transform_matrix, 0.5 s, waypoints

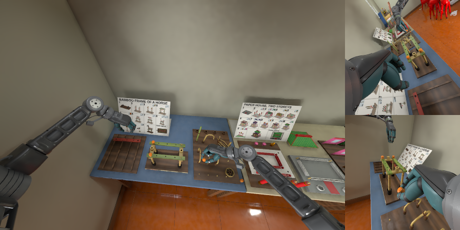R 490 -158 181, -26 45 -85, 64 74 20, 5, tips 15 32 124, 16 61 125, 6 44 69, -10 42 61. L 579 306 282, 0 1 -100, -10 100 1, 36, tips 15 -21 125, 24 -72 125, 6 -72 125, -10 -40 66. Base. Camera 237 7 856, 64 6 -76, 9 -100 0
right matrix: -0.723 0.640 -0.259 0.490 0.496 0.743 0.450 -0.158 0.480 0.197 -0.855 0.181; gripper: 0.005; thumb: 0.015 0.032 0.124; index: 0.016 0.061 0.125; middle: 0.006 0.044 0.069; ring: -0.010 0.042 0.061
left matrix: -0.995 -0.095 -0.002 0.579 -0.095 0.995 0.006 0.306 0.001 0.006 -1.000 0.282; gripper: 0.036; thumb: 0.015 -0.021 0.125; index: 0.024 -0.072 0.125; middle: 0.006 -0.072 0.125; ring: -0.010 -0.040 0.066
base: 0.000 0.000 0.000

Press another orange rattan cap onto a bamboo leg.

right matrix: -0.277 0.885 -0.375 0.545 0.420 0.463 0.781 -0.057 0.864 0.059 -0.499 0.226; gripper: 0.000; thumb: 0.015 0.036 0.123; index: 0.017 0.057 0.124; ring: -0.010 0.041 0.061
left matrix: -0.995 -0.095 -0.002 0.579 -0.095 0.995 0.005 0.307 0.001 0.005 -1.000 0.282; index: 0.024 -0.073 0.125; ring: -0.010 -0.040 0.065
